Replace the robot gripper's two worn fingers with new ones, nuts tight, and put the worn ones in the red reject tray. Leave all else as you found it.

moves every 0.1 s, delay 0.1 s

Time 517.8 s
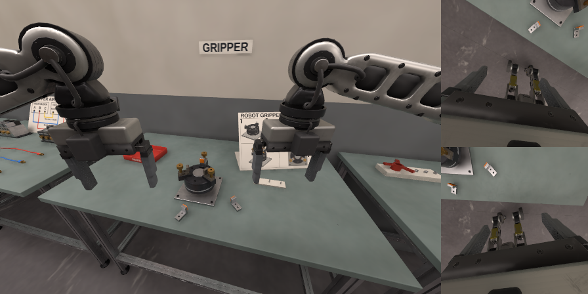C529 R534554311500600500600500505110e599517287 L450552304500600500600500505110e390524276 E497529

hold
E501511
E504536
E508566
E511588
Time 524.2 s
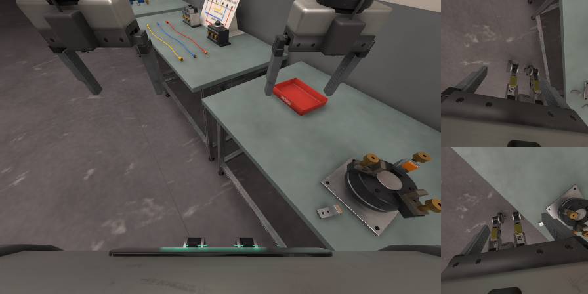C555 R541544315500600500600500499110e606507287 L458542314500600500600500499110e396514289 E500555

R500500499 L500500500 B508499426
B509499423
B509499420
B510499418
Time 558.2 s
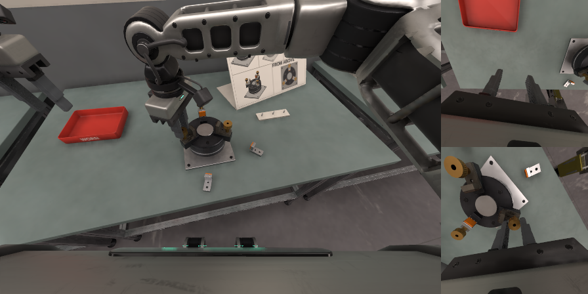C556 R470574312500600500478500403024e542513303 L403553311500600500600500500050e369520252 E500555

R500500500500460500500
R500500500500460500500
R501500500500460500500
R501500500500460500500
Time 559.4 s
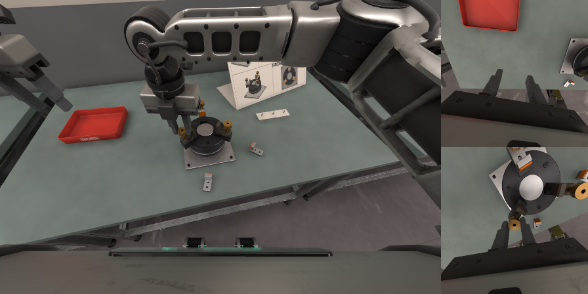C556 R471574312500600500600500500024e542518304 L403553311500600500600500500050e369520252 E500555

R500500500500460500500
R500500500500460500500
R500500500500459500500
R500500500500459500500
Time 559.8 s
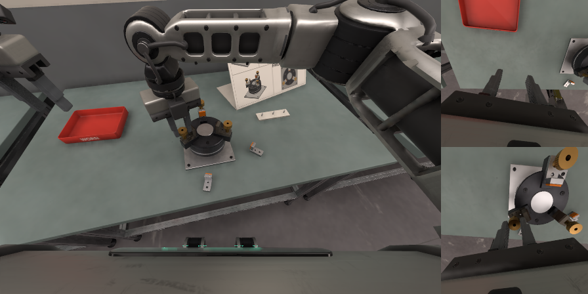C556 R471574312500600499583500556024e542519304 L403553311500600500600500500050e369520252 E500555

R500500500500467500500
R500500500500483500500
hold
hold
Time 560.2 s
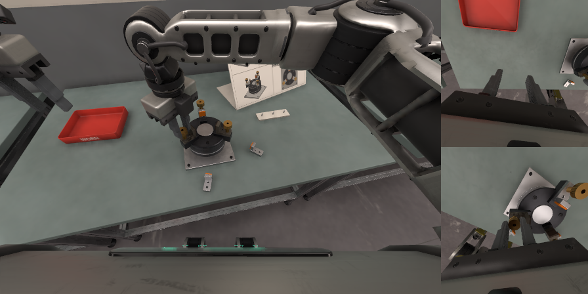C556 R471574312500600500556500583024e542519304 L403553311500600500600500500050e369520252 E500555

hold
hold
R500499500
hold
hold
R500498500
hold
R500500500
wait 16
R500500500500500500514
hold
hold
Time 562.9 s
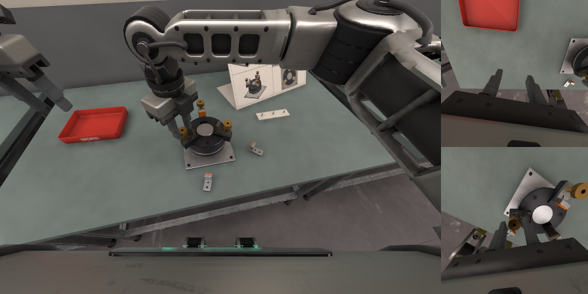C556 R471574312500600500556500583038e542519304 L403553311500600500600500500050e369520252 E500555

hold
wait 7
R500500500500505500500
R500500500500517500500
R500500500500527500500
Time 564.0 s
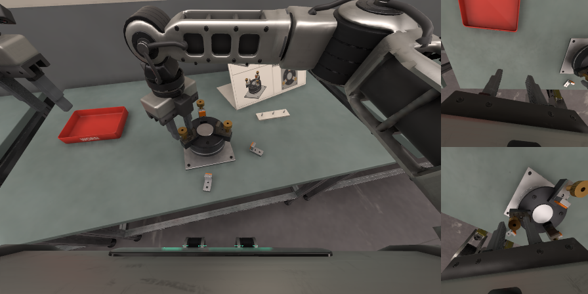C556 R471574312500600499561500579038e542519304 L403553311500600500600500500050e369520252 E500555

R500500500500530500500
R500500500500531500500
R500500500500531500500
R500500500500531500500
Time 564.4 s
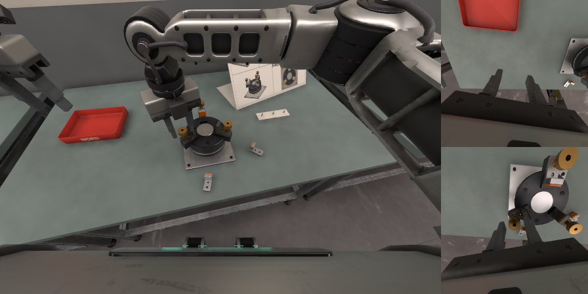C556 R471574312500600499590500545038e542519304 L403553311500600500600500500050e369520252 E500555

R500500500500531500500
R499500500500531500500
R499500500500531500500
R500500500500531500500
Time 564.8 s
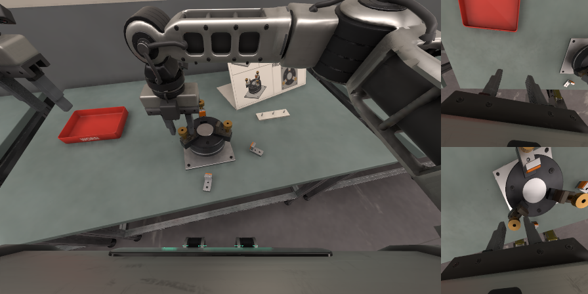C556 R470574312500600499600500500038e542518304 L403553311500600500600500500050e369520252 E500555

R500500500500531500500
R500500500500531500500
R500500500500531500500
R500500500500531500500
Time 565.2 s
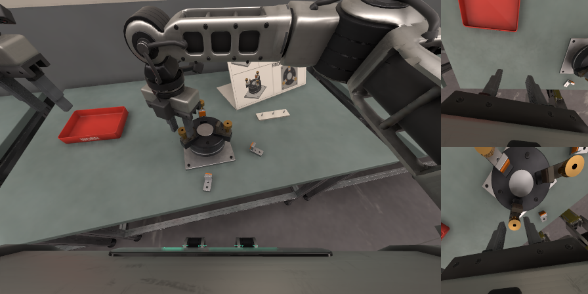C556 R470574312500600500589500455038e542518304 L403553311500600500600500500050e369520252 E500555

R501500500500531500500
R501500500500531500500
R500500500500531500500
R500500500500531500500
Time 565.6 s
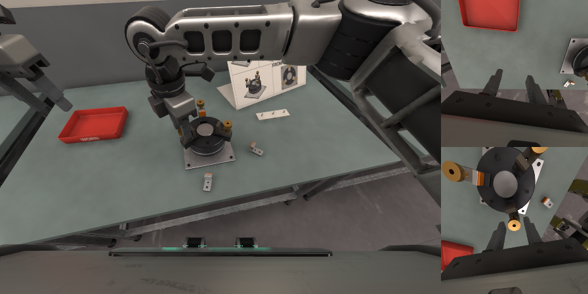C556 R471574312500600500560500420038e542517304 L403553311500600500600500500050e369520252 E500555

R500500500500531500500
R500500500500532500500
R500499500500532500500
R500499500501531500500
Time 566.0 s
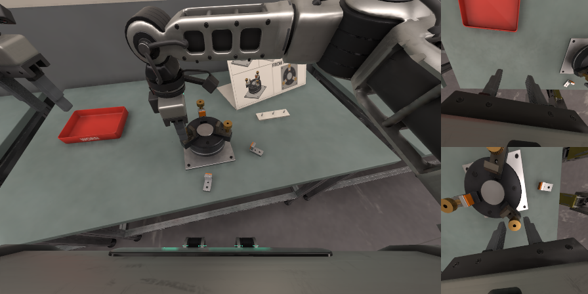C556 R471574312500600500511500401038e542516304 L403553311500600500600500500050e369520252 E500555

R500500500501531500500
R500501501500531500500
R500500500500531500500
R499500500500531500500
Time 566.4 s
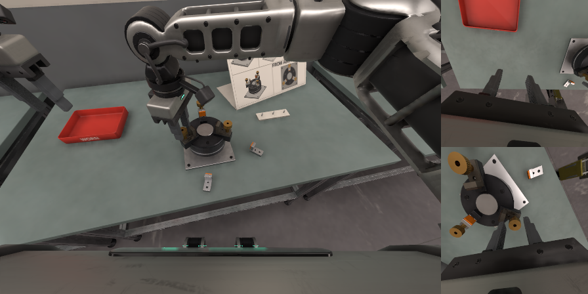C556 R471574312500600500471500404038e542515304 L403553311500600500600500500050e369520252 E500555

R499500500500526500500
R500500500500514500500
hold
hold
